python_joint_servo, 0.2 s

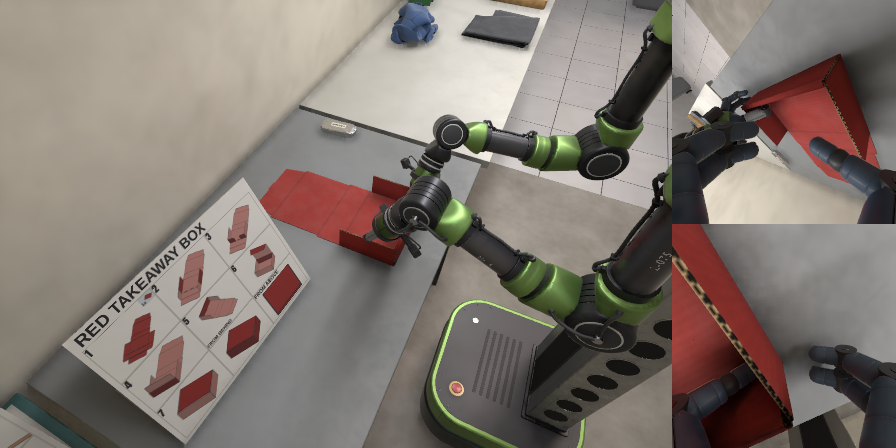R joints -16 -6 105 27 -77 127, 427 -86 7, -3 -9 -100, -38 -92 10, 47, tips 0 -33 130, 12 32 130, -12 32 130. L joints -4 -11 123 4 -82 -111, 450 93 121, 12 -67 -73, 63 62 -46, 48, tips 0 33 130, 12 -32 131, -12 -32 131. Torso joints 636. Base. Camera 305 713 847, 28 -58 -76, -90 -43 0
right.servo_j([-0.271, -0.112, 1.831, 0.471, -1.344, 2.209])
right.gripper.move(0.047)
right.move_thumb(0.000, -0.033, 0.130)
right.move_index(0.012, 0.032, 0.130)
right.move_middle(-0.012, 0.032, 0.130)
left.servo_j([-0.074, -0.186, 2.141, 0.077, -1.424, -1.939])
left.gripper.move(0.048)
left.move_thumb(0.000, 0.033, 0.130)
left.move_index(0.012, -0.032, 0.131)
left.move_middle(-0.012, -0.032, 0.131)
torso.move(0.636)
base.move(0.000, 0.000, 0.000)

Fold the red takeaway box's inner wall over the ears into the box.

right.servo_j([-0.286, -0.106, 1.804, 0.450, -1.337, 2.217])
right.gripper.move(0.062)
right.move_thumb(0.000, -0.048, 0.134)
left.servo_j([-0.225, -0.157, 2.162, -0.051, -1.389, -2.369])
left.move_index(0.012, -0.031, 0.131)
torso.move(0.635)
base.move(0.000, 0.000, -0.001)
